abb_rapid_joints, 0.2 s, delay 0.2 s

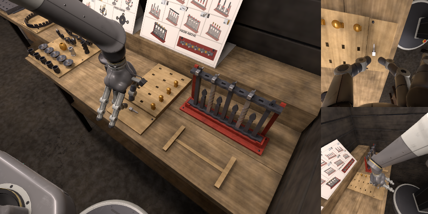R joints -46 48 -44 114 39 48 141, 535 77 78, -2 -1 -100, -100 9 2, 18, tips 0 -22 175, 30 125 157, 0 20 178, -30 124 157. Torso joints 834. Base. Camera 170 -303 668, 52 33 -79, 47 -88 -6
MoveAbsJ [-45.7,47.8,-44.3,114.5,39.1,47.9,140.8], vmax, fine, tool0;
g_MoveTo 18.3;
Set_thumb [0.0,-21.5,175.4];
Set_index [30.3,125.0,156.7];
Set_middle [0.0,20.1,178.1];
Set_ring [-30.3,124.3,157.3];
Set_torso [834.0];
Set_base [0.0,0.0,0.0];

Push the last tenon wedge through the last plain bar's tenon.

MoveAbsJ [-44.2,49.2,-42.4,114.3,41.6,46.3,139.5], vmax, fine, tool0;
g_MoveTo 18.6;
Set_thumb [0.0,-21.1,175.5];
Set_index [30.3,124.7,157.5];
Set_middle [0.0,19.5,178.0];
Set_ring [-30.3,124.3,157.4];
Set_base [0.1,0.0,0.0];
